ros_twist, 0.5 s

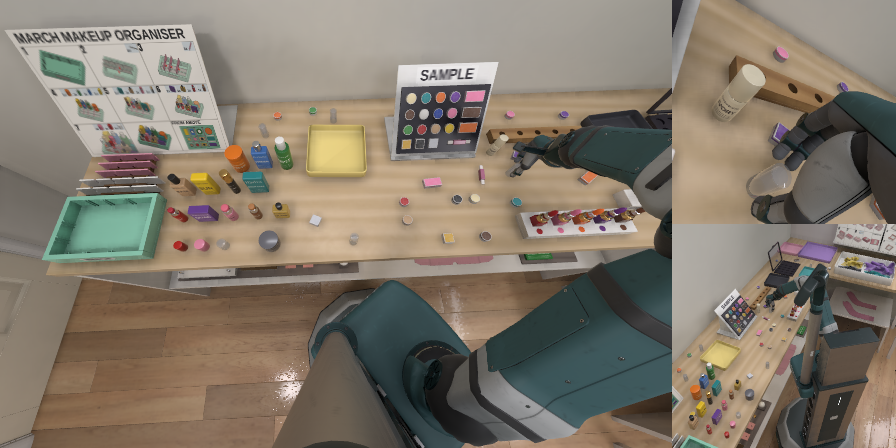R 624 206 40, 0 0 -100, 95 32 0, 37, tips 15 21 125, 21 73 125, 4 73 125. Base. Head 52 69. Camera -25 217 606, 23 28 -93, 78 -62 0

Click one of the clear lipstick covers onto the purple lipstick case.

twist: {linear: {x: 0.000, y: 0.000, z: 0.001}, angular: {x: 0.00, y: 0.00, z: 0.00}}
gripper: {position: 0.021}
thumb: {thumb_x: 0.001, thumb_y: 0.020, thumb_z: 0.000}
index: {index_x: 0.000, index_y: -0.015, index_z: 0.000}
middle: {middle_x: 0.000, middle_y: -0.015, middle_z: 0.000}
cmd_vel: {linear: {x: 0.000, y: 0.000}, angular: {z: 0.000}}
head: {pan: 0.00, tilt: 0.00}
